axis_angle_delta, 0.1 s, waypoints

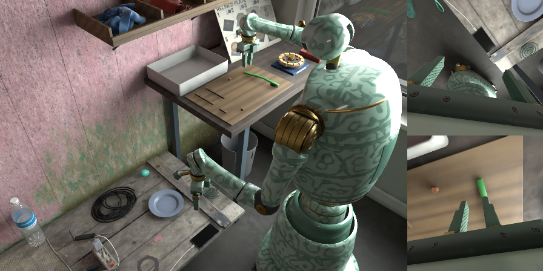R 606 -338 902, -2 -1 -100, -20 -98 1, 27. L 422 292 630, 0 0 -100, 47 -88 0, 110. Base. Camera -139 991 1746, 46 -60 -66, -80 -61 0

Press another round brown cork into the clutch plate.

right position: 2.9 4.7 -0.4; rotation: 0.04 -0.05 -1.00 7.5
left position: 0.0 0.0 0.0; rotation: -0.94 -0.33 0.05 0.1
base: 0.0 0.0 0.0
